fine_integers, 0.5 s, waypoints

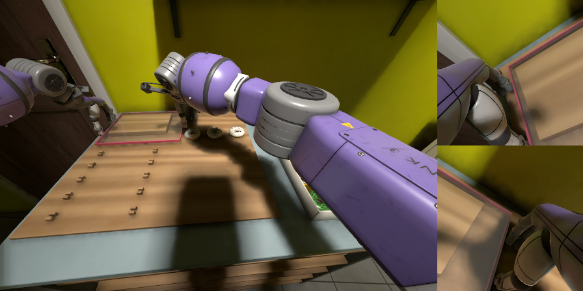R 717 84 32, 0 0 -100, 100 -8 0, 49, tips 15 15 124, 21 79 125, 4 79 125, -12 80 122. L 710 380 30, 0 0 -100, -99 -10 0, 79, tips 15 0 125, 24 -94 126, 6 -94 125, -10 -40 66. Base. Camera 220 -6 325, 76 -5 -65, -7 -100 0
71707,8370,3244,-23069,-21292,3,4934,1495,1467,12441,2071,7886,12514,416,7916,12520,-1234,7955,12156,71039,37964,3045,-23289,21002,3,7931,1491,47,12472,2403,-9366,12563,617,-9401,12529,-978,-4034,6600,0,0,0

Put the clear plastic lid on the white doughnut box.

71625,8671,3304,-23069,-21296,2,4966,1513,1417,12440,2068,7903,12516,419,7837,12518,-1229,7938,12160,71038,37696,3144,-23289,20998,-4,7949,1519,-42,12478,2396,-9316,12558,615,-9407,12529,-976,-4034,6609,0,0,0
